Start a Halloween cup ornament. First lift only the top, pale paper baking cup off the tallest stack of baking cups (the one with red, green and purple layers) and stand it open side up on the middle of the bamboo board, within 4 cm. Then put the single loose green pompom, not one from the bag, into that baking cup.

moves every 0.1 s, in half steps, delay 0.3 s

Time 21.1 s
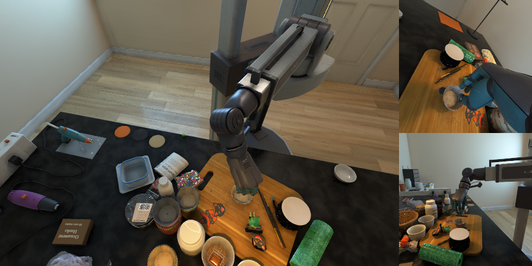C551 R535643314500600501553501415008t515536622i524559622m506559623r492532578l482532570e533592355

R434502563502512501500i500507500
R430502570502512501500
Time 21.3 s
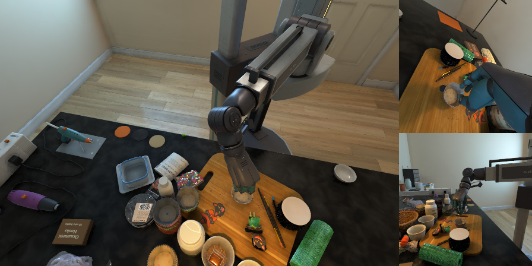C551 R533643316500600500552500414015t515533622i524563623m506563623r492532578l482532570e532592357

R430502573502514501500i500501499
R431502576503514502500
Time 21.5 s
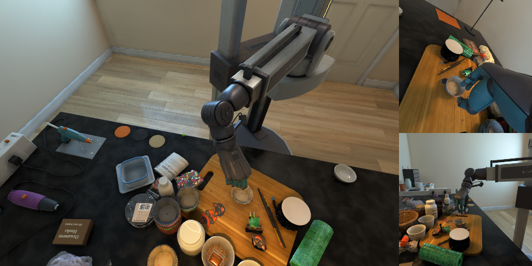C551 R527644322500600500548500412029t515526622i524570624m507570623r492532578l482532570e528592362

R435502578503514502500
R438502580503512502500
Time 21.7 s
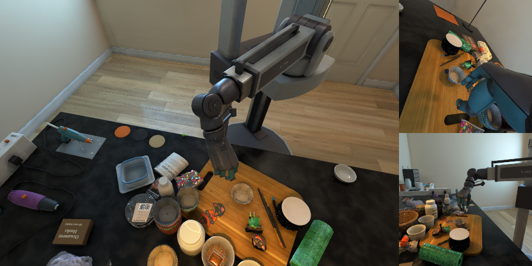C551 R519644330500600500544500410036t515522622i524573624m507573623r492532578l482532570e522592369

R441500584503512502500
R444500585503512502500
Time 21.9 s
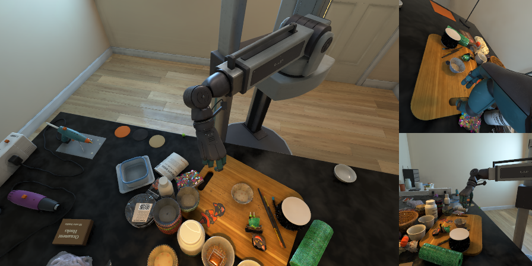C551 R511644339500600501539501408036t515522622i524573623m507573623r492532578l482532570e517592377

R446502586503512502500
R446508586502510501500
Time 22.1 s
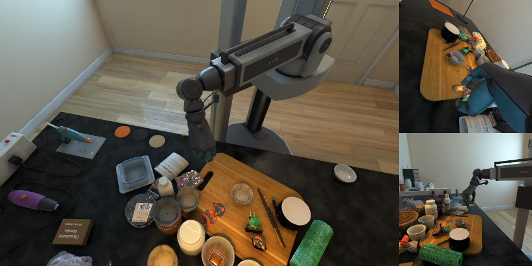C551 R504645348500600501534501406036t515522622i524573623m507573623r492532578l482532570e513593385

R450522584502510501500
R455534578503510502500
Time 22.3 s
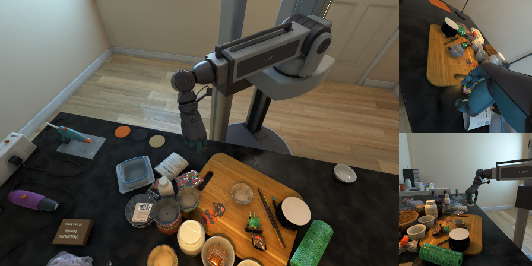C551 R497645357499600502530502404037t515522622i524573623m507573623r492532578l482532570e509592393

R469544558503508502500
R481546537
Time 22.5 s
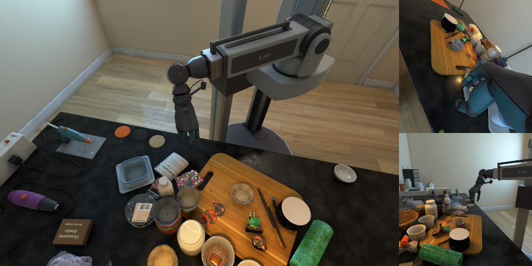C551 R491646367500600502526502403037t515522622i524573623m507573623r492532578l482532570e505593401

R489532519502502501500
R495516509
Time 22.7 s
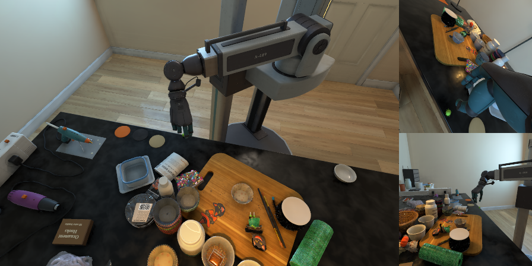C551 R486649376499600502522502402037t515522622i524573623m507573623r492532578l482532570e501596408

R501508503
R500502500
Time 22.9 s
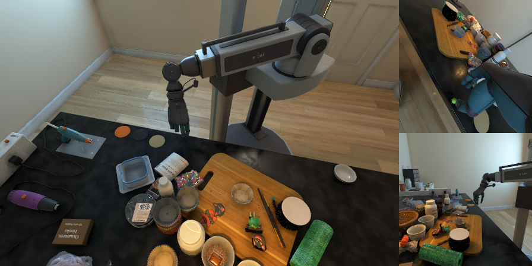C551 R484655381499600503520503402037t515522622i524573623m507573623r492532578l482532570e499600412

R500500500
hold
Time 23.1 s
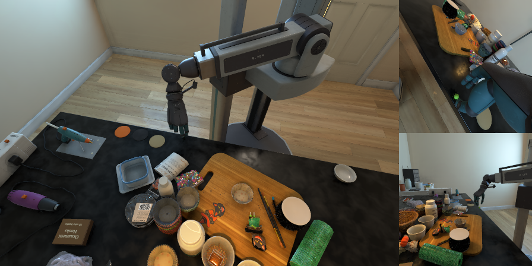C551 R483657382499600503519503402037t515522622i524573623m507573623r492532578l482532570e499602413

hold
hold
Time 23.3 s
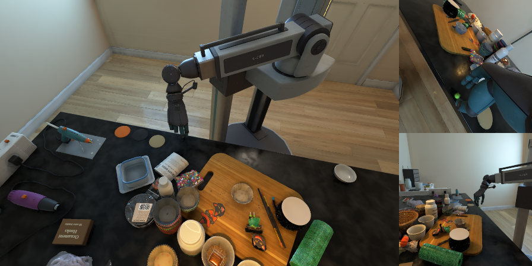C551 R483657382499600503519503402037t515522622i524573623m507573623r492532578l482532570e499602413

R502506501
R502514501
R501520503
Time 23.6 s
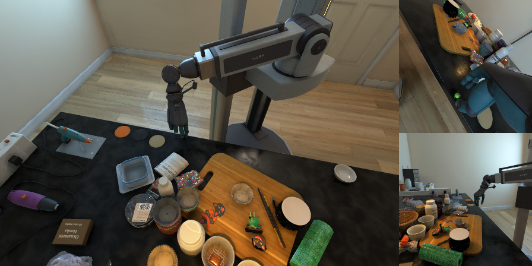C551 R483657383499600503519503402037t515522622i524573623m507573623r492532578l482532570e499602413

R502524504
R503522502
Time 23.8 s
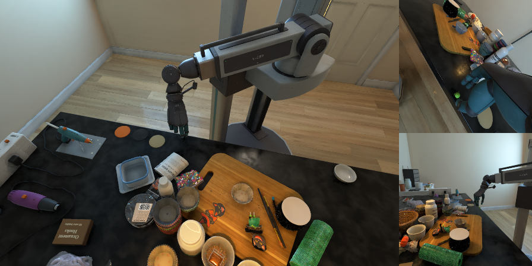C551 R483658383499600503519503402037t515522622i524573623m507573623r492532578l482532570e499603413

R503516499
R501508498
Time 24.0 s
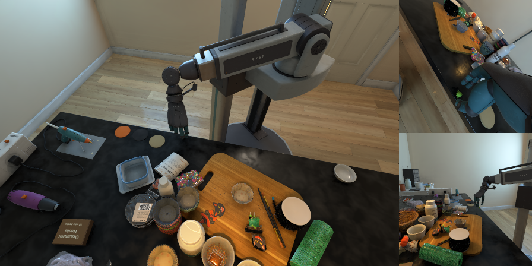C551 R482660383499600503519503402037t515522622i524573623m507573623r492532578l482532570e499605413

hold
hold
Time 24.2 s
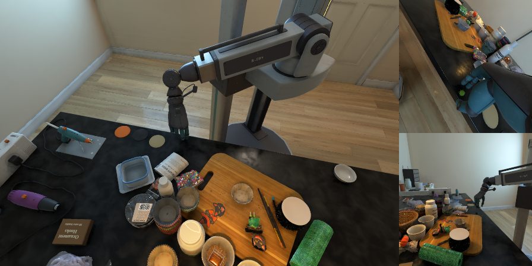C551 R483663383499600503519503402037t515522622i524573623m507573623r492532578l482532570e499607413

Rt500503500m500497500
Rt500506500i500496500m500493500
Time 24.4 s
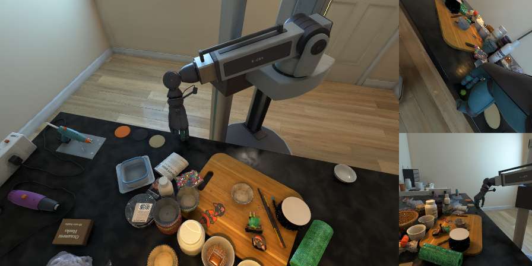C551 R483664383499600503519503402037t515522622i524573623m507573623r492532578l482532570e499608413

Rt500509500i500493500m500491500
Rt500510500i500490500
Rt500504500i500490500m500494500
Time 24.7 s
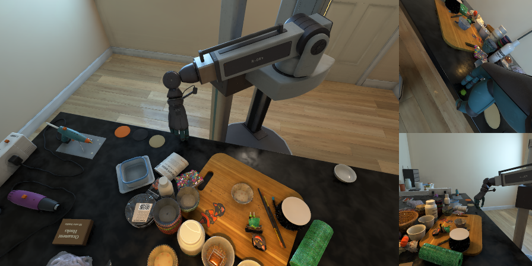C551 R483664383499600503519503402036t515522622i524573623m507573623r492532578l482532570e499608413

Rt500504500i500495500m500495500
Rt500500499i500501500m500498499
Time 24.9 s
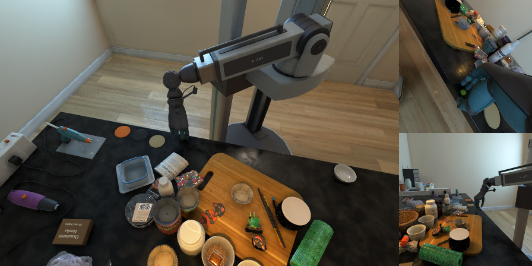C551 R483664383499600503519503402026t515527622i524569623m507567623r492532578l482532570e499608413

Rt501506498i500499500m500498498r500499498l501500499
Rt501509497i499498499m500496498r500499496l502499496
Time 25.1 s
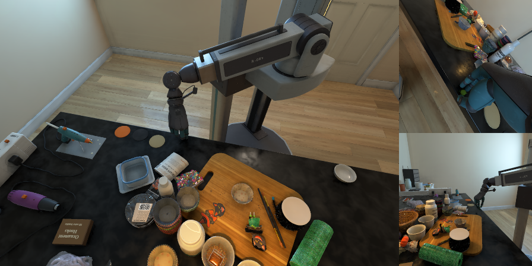C551 R483664383499600503519503402016t515532622i524563623m507564623r492532578l482532570e499608413

hold
Ri500497499m499495498r500499496l502499496
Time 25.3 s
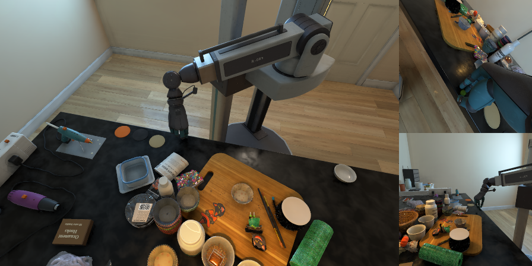C551 R483664383499600503519503402015t515532622i524562623m507562624r492532578l482532570e499608413

Rt500505499r500499496l501499496
Rt500504499i500498500m500496499r500499496
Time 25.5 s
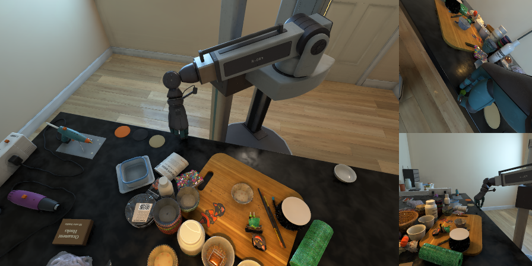C551 R483664383499600503519503402013t515534621i523561623m507563623r492531577l482532569e499608413

R501498498r500499496l500500498
R501488494r500499496l500501498
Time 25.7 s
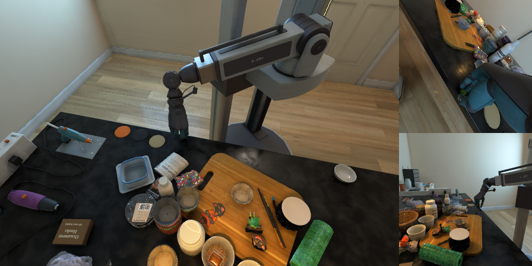C551 R483664383499600503519503402012t515534621i523561622m507562623r492530575l483531566e499608413

R503476488
R505460480
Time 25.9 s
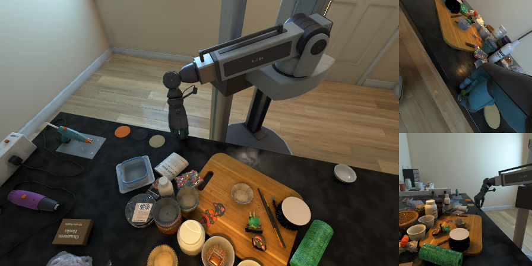C551 R483664383499600503519503402012t515534622i524560622m506562623r492530572l483530563e499608413

R507444472500498500500t499505499m499496499r500500497
R515434462500496500500
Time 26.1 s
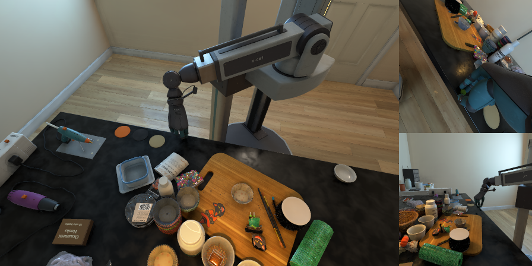C551 R483663383499600503519503402012t515534622i523560622m507562623r492529570l483530562e499607413

R522432453500494500500t500506498i500498499l501500500
R536448438498492499500t500507498i500497500m500495498r500500497l501500499
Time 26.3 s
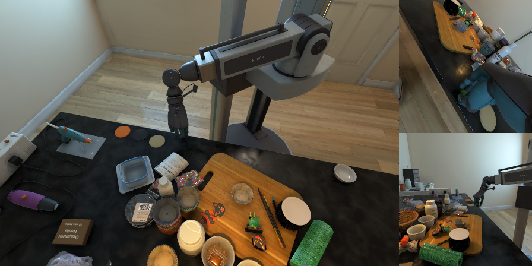C551 R483659381499600503519503402012t515534622i523560622m507561623r492529569l483531561e499604411

R548470424498488499500r500500496l501500498
R555486416498486499500m500494498
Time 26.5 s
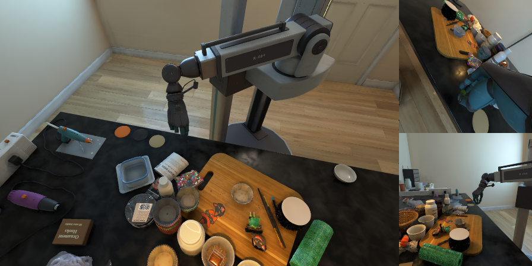C551 R484652377499600503521504402011t515535622i523560622m506561623r492529568l483531561e500598408

R560494412498486499500t500508497i499497499r500500497l500500499
R563498414498486499500m500493497r499500497l500500499
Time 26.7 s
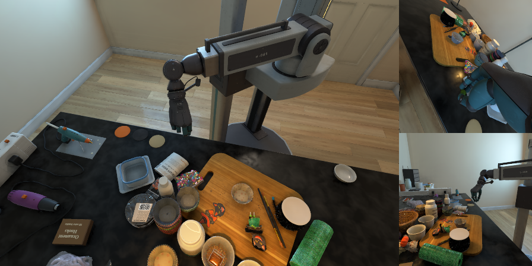C551 R488646370499600503524503403010t515535622i524560622m506561623r492529568l483531560e502593403

R565500415498486499500
R568500417497486498500
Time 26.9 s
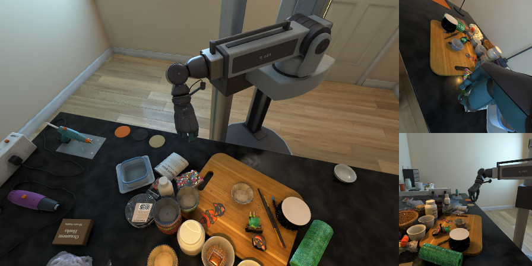C551 R494644361499600503529503404010t515535622i524559622m506561623r492529566l483531558e506592395

R572500419497488498500
R573500422498488499500
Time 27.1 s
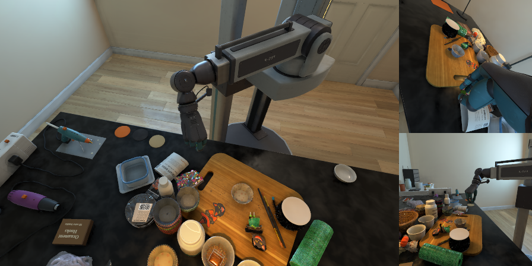C551 R501644351499600503534503406009t515536621i523559622m506561623r492529565l483531557e510591387

R574500423498488499500
R576500424496488500500
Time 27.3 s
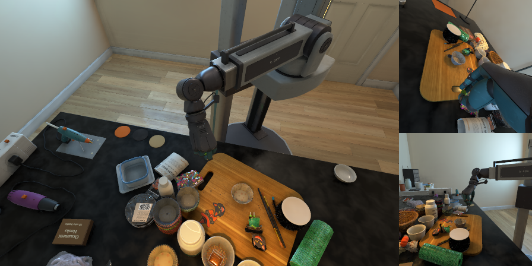C551 R508644342499600502539502408008t515536621i523558622m506560623r492529564l483531557e515591379

R574500427497488498500
R564500437498490499500
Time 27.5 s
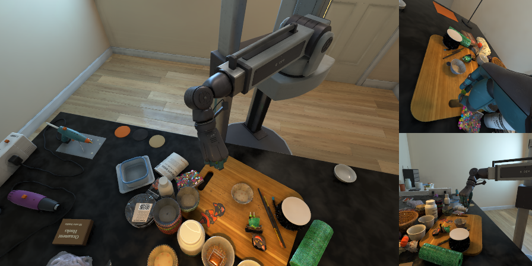C551 R516644333499600502543502410008t515536621i523558622m506560623r492529564l483531557e521592371

R548502452498494499500
R531502470498496499500
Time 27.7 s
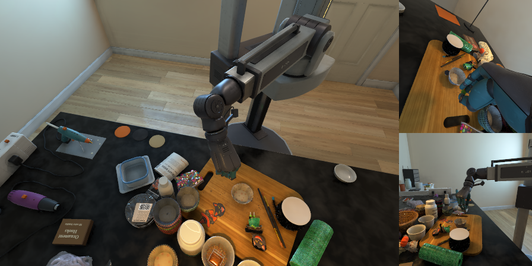C551 R524643325499600501548502412008t515536621i523558622m506560623r492529564l483531557e526592364

R517500482t499506499m500495499
R508500491t499505499i500499500l501500501
